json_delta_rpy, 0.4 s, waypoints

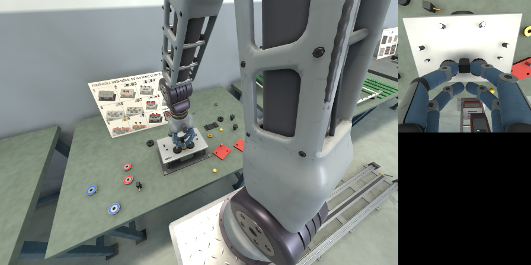R 631 72 137, 1 0 -100, 0 -100 0, 14, tips 19 -15 147, 18 15 147, -18 9 144, -18 -9 145. Base. Head -24 48. Camera 268 158 593, 61 -27 -74, -41 -91 0

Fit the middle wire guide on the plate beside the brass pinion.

{"arm": {"position": {"x": 0.3, "y": 1.1, "z": -3.5}, "rotation": {"roll": 0.0, "pitch": 0.0, "yaw": 0.7}, "grip": 0.00, "thumb": {"thumb_x": 0.0, "thumb_y": 3.0, "thumb_z": -0.9}, "index": {"index_x": 0.0, "index_y": -4.0, "index_z": -0.9}, "middle": {"middle_x": 0.0, "middle_y": 2.1, "middle_z": 1.0}, "ring": {"ring_x": 0.0, "ring_y": -2.3, "ring_z": 0.2}}, "base": {"forward": 0.0, "left": -0.1, "turn_left": 0.0}, "head": {"pan": -0.1, "tilt": 0.0}}
